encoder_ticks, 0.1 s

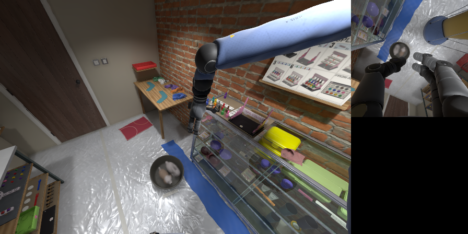R joints 123 33 -114 129 -69 18 28, 582 -111 1315, -1 0 -100, -91 42 1, 15, tips 0 -20 177, 15 18 178, -15 18 178. Torso joints 946. Base. Head 0 40. Camera 139 -4 1771, 76 0 -65, 0 -100 0
3446,2421,747,3510,1266,2256,2363,15,0,-20,177,15,18,178,-15,18,178,946,0,0,2048,2048,2505

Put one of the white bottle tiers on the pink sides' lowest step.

3445,2421,746,3508,1267,2256,2361,15,0,-20,177,15,18,179,-15,18,178,946,-30,0,2078,2049,2505
